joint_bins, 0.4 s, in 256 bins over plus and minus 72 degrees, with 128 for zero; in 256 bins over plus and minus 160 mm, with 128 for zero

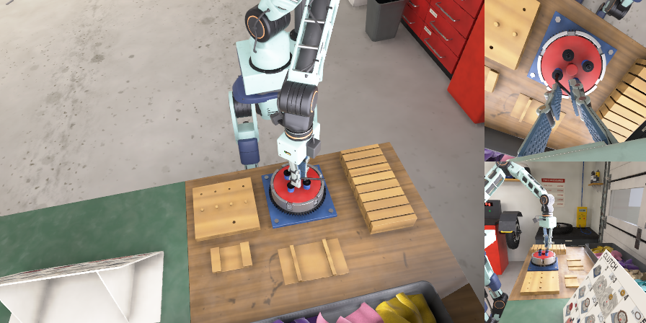R joints -37 38 -50 109 37 52 104, 491 -10 140, 0 1 -100, -70 71 1, 17. Torso joints 430. Base. Camera 1023 -134 903, -63 -2 -77, 13 98 -13

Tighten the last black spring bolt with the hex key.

132 124 135 130 122 124 93 0 128 128 128 128
